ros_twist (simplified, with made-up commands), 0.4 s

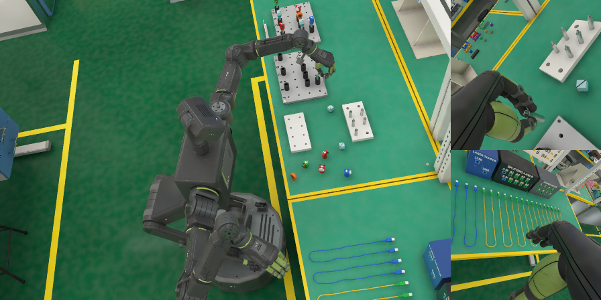R 318 -401 332, 0 0 -100, 94 -34 0, 96, tips 15 -12 123, 21 106 124, 4 106 125, -13 107 122, -28 104 102. L 453 535 136, 0 0 -100, -99 15 0, 6, tips 15 -35 124, 24 -55 126, 7 -57 126, -10 -42 60, -22 -40 54. Camera 519 -871 1750, -24 51 -83, 97 15 -19

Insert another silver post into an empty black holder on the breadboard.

right_twist: {linear: {x: -0.001, y: 0.000, z: 0.000}, angular: {x: 0.00, y: 0.00, z: 0.00}}
right_gripper: {position: 0.096}
right_thumb: {thumb_x: 0.000, thumb_y: 0.000, thumb_z: 0.000}
right_index: {index_x: 0.000, index_y: 0.000, index_z: 0.000}
right_middle: {middle_x: 0.000, middle_y: 0.000, middle_z: 0.000}
right_ring: {ring_x: 0.000, ring_y: 0.000, ring_z: 0.000}
right_little: {little_x: 0.000, little_y: 0.000, little_z: 0.000}
left_twist: {linear: {x: -0.169, y: 0.155, z: 0.027}, angular: {x: 0.00, y: 0.00, z: 0.00}}
left_gripper: {position: 0.000}
left_thumb: {thumb_x: 0.000, thumb_y: 0.000, thumb_z: 0.000}
left_index: {index_x: 0.000, index_y: 0.000, index_z: 0.000}
left_middle: {middle_x: -0.002, middle_y: 0.004, middle_z: -0.001}
left_ring: {ring_x: 0.000, ring_y: -0.003, ring_z: -0.002}
left_little: {little_x: 0.000, little_y: 0.000, little_z: 0.000}
